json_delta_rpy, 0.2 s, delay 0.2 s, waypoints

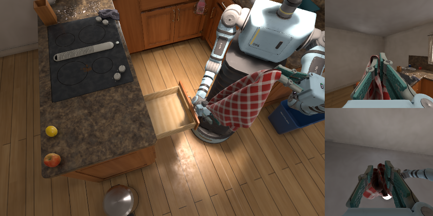R 516 -82 1165, 62 50 61, -60 80 -4, 30. L 497 -5 1556, 17 -95 26, -99 -17 0, 3. Camera 923 -159 1970, -39 -20 -90, -45 89 0

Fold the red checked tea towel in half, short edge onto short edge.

{"right": {"position": {"x": 0.8, "y": -27.1, "z": 10.3}, "rotation": {"roll": 0.0, "pitch": -4.1, "yaw": -3.1}}, "left": {"position": {"x": -0.2, "y": -16.3, "z": 0.4}, "rotation": {"roll": 0.1, "pitch": 0.1, "yaw": 0.1}, "grip": 0.00}}
